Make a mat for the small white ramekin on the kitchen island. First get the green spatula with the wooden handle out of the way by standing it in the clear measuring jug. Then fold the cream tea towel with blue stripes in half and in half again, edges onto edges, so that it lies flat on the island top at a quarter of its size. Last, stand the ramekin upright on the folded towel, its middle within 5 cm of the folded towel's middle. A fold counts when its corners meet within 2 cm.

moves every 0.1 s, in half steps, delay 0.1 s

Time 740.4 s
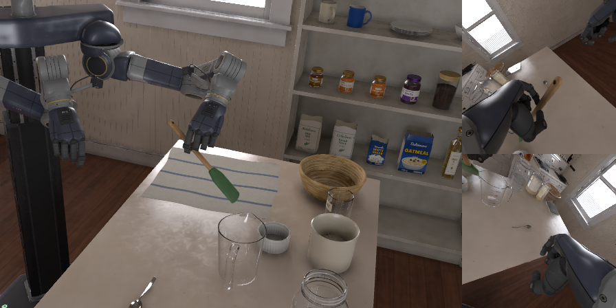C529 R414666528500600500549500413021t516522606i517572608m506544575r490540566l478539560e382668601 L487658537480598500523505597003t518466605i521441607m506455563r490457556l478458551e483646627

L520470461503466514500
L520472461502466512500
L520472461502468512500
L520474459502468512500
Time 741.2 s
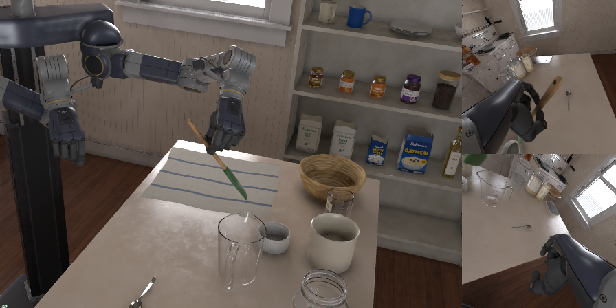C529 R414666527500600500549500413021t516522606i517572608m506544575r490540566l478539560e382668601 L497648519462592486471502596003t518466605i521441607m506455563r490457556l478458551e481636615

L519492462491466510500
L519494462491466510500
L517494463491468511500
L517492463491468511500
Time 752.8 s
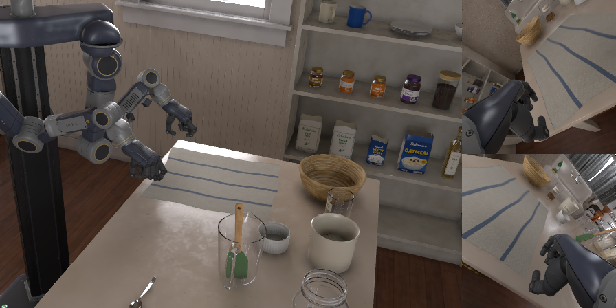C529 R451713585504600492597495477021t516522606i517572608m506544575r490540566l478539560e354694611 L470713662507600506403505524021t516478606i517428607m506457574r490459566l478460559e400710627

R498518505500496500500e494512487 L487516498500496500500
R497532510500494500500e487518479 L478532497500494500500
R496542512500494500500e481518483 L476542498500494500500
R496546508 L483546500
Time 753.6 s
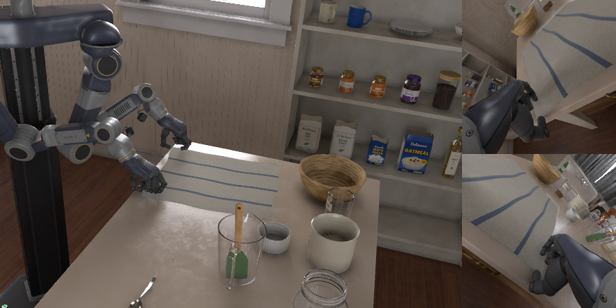C529 R451727587504600492598495481021t516522606i517572608m506544575r490540566l478539560e349699607 L465727662506600506402505520021t516478606i517428607m506457574r490459566l478460559e386706620

R497508499 L497506499
hold
R497506499 L498504501
hold
Lt501500501i500500501
Rt501504501i500495500 Lt501496501i500504501
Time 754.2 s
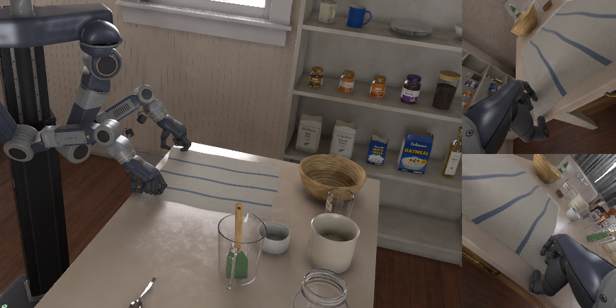C529 R451728587504600492598495481021t516522606i517572608m506544575r490540566l478539560e349699607 L465728662506600506402505520021t516478606i517428607m506457574r490459566l478460559e385705619

R500506500 L502504499
R504504499i501495500 L504504499t501496500i500505500
R506504498i501495500 L506504498t501496500i501505500
R508506497t501503500i501495500 L508504497i501505500
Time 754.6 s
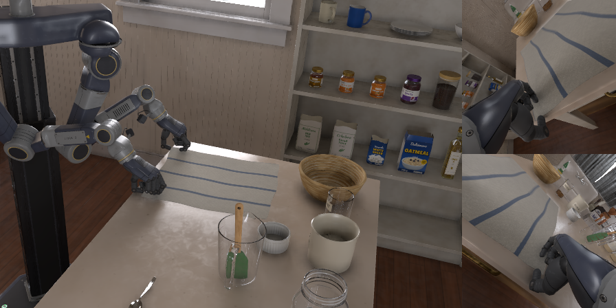C529 R451727587504600492598495481016t517525606i517567607m506544575r490540566l478539560e350699607 L465727662506600506402505519017t517477606i517432607m506457574r490459566l478460559e385706619

R506506498i500495500 L508504497i501504500
R504506499t501503500i500496500 L506502498t500497501i500504501
R504504499t500504501i500496501 L506502498t501497501i500504501
R503506497t500504501i500496501 L506504498t501496500i500504500
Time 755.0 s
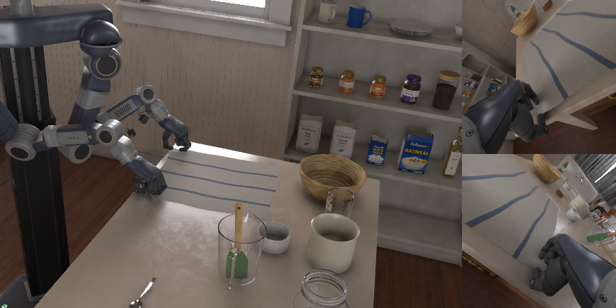C529 R452728587504600492598495481010t517527606i518561607m506544575r490540566l478539560e351698607 L467727662506600506402505519011t517473606i518438607m506457574r490459566l478460559e386706620

R505506496t500505501i500496501 L506504498t501496500i501505500
R505506496t501505500i501496501 L506504498t500495500
R503506497t501505500i501496501 L506504498i500504501
R503506497t501504500i501496501 L504504499t500496500i500504501
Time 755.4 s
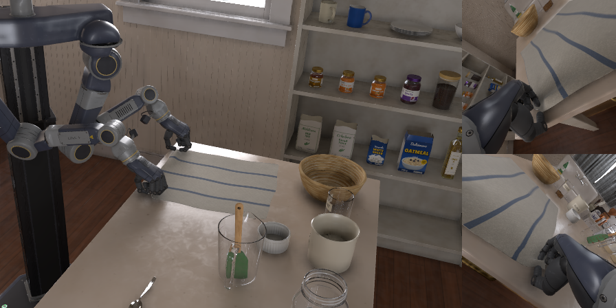C529 R454727587504600492598494481003t517532607i519556607m506544575r490540566l478539560e352697607 L468727662506600506402505520003t517469606i519444607m506457574r490459566l478460559e387706621

R504506499t500504500i500496500 L504504499t501496500i500503501
R502508499t500504500i500496500 L504504499t500496500i500503501
Rt500504500i500496500 Lt500496500i500503501
Rt500504500 Lt500495500i500503500
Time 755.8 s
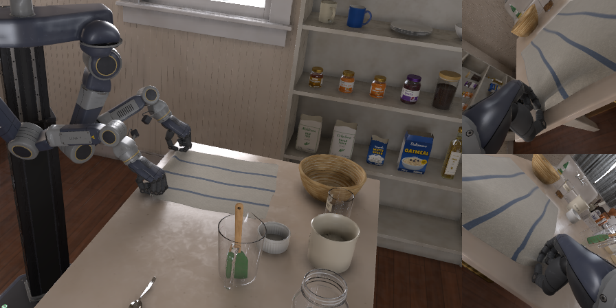C529 R455728587504600492598494481000t517535606i520551607m506544575r490540566l478539560e353697607 L469727661506600506402505519000t517465607i519449607m506457574r490459566l478460559e387706621

Rt501501499i500499500 Li500499501
Rt502511494i502491495m500500498r500500498l501500499 Lt501495500
Rt503519488i504484488m500500497r500500497l501500497 L500506500t501495499
Rt504524484i505480484m500500497r500500497 Lt501494499
Rm500500497r500500497l501500497 Lt501494496i501505498m500500499l501500499
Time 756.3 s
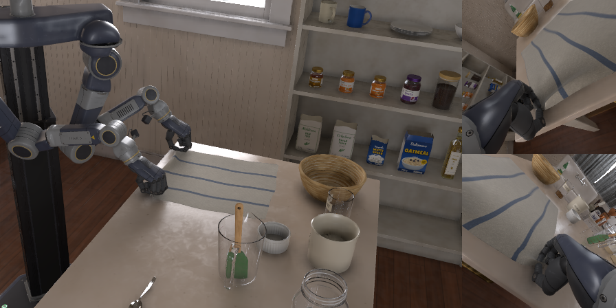C529 R455728587504600492598494481000t518537606i520550606m506544572r490540564l479539558e353697607 L469727661506600506402505519000t517462607i519448607m506457574r490459566l478460559e387707621

Ri504481485m500500497r500500497 Lt502485490i502513492m500500497r500500497l501500498
R497502497m500500497r500500497l500500498 L500502500t504478484i504519486l501500497
R497492497m500500497r500500497l500500498 L498492501t504477483i504519485m500500497r500500497
R497482499i504480485m500500497l500500498 L498480501t504477483i504518486m500500497r500500497l501500498
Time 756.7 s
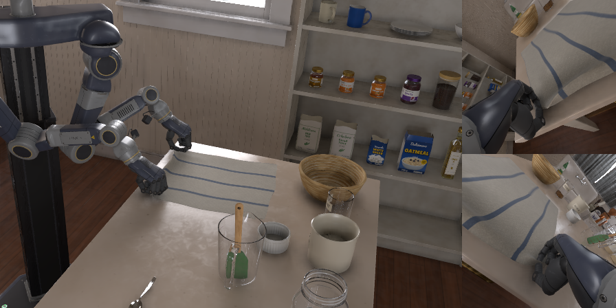C529 R455727586504600492598495481000t518537606i520550606m506544569r490540560l479539555e353697607 L469727661506600506402505520000t518460606i520450606m506457572r490459563l479460557e387707621

R498472501m500500497r500501497l500501498 L498474501499500503500i504519485m500500497l501500498
R496474501m500500497l500501498 L496474501t504477483m500500497r500500497l500500498
R496486501i505480484m500500497 Lt504476482m500500497l500500498
Rm500501498r499501499l500501499 Li505520484m500500497r500499497l500500498
